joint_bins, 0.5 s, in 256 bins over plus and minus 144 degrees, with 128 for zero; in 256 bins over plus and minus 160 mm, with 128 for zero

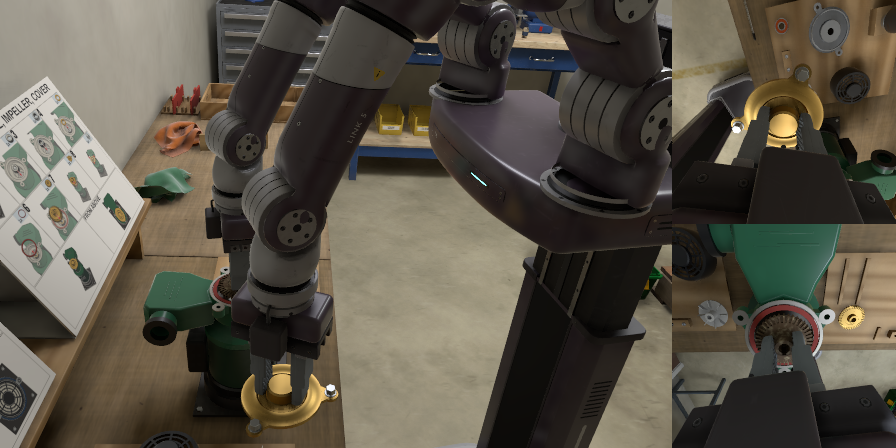R joints -24 52 21 74 0 32 24, 483 4 221, 0 0 -100, 0 -100 0, 21. L joints 11 35 31 87 0 27 48, 458 267 257, -1 0 -100, 86 -52 0, 33. Torso joints 911. Base. Camera 531 716 732, -23 -83 -50, -97 23 6

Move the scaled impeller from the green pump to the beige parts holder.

128 125 127 130 128 130 128 0 128 128 128 128 128 128 128 62 128 128 128 128
